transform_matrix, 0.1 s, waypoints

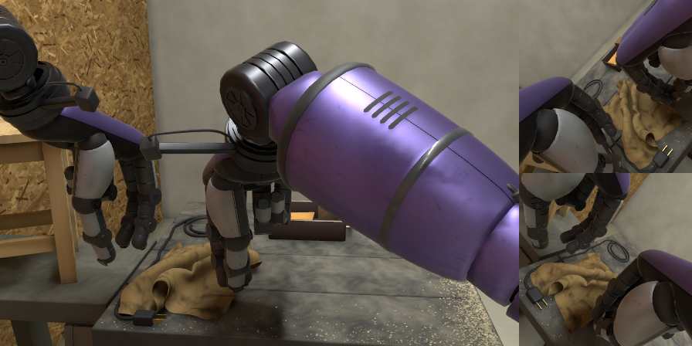R 562 -87 58, 3 1 -100, 95 32 3, 0, tips 26 70 214, 40 86 218, 11 85 216, -17 73 99, -38 73 89. L 562 88 105, 0 0 -100, -96 29 0, 32, tips 26 -52 218, 42 -111 219, 11 -111 219, -17 -70 115, -37 -69 104. Camera -192 -238 438, 95 14 -28, 14 -99 -3
right matrix: -0.324 0.946 0.031 0.562 0.946 0.323 0.012 -0.087 0.002 0.033 -0.999 0.058; gripper: 0.000; thumb: 0.026 0.070 0.214; index: 0.040 0.086 0.218; middle: 0.011 0.085 0.216; ring: -0.017 0.073 0.099; little: -0.038 0.073 0.089
left matrix: -0.290 -0.957 0.004 0.562 -0.957 0.290 0.000 0.088 -0.001 -0.004 -1.000 0.105; gripper: 0.032; thumb: 0.026 -0.052 0.218; index: 0.042 -0.111 0.219; middle: 0.011 -0.111 0.219; ring: -0.017 -0.070 0.115; little: -0.037 -0.069 0.104

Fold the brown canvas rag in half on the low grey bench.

right matrix: -0.309 0.951 0.032 0.561 0.951 0.309 0.010 -0.087 -0.001 0.033 -0.999 0.057; thumb: 0.028 0.078 0.211; index: 0.039 0.084 0.217; middle: 0.010 0.084 0.215; ring: -0.018 0.074 0.096; little: -0.039 0.074 0.087
left matrix: -0.282 -0.959 0.016 0.562 -0.959 0.282 -0.004 0.088 -0.001 -0.017 -1.000 0.104; index: 0.042 -0.111 0.220; middle: 0.011 -0.110 0.219; ring: -0.018 -0.070 0.115
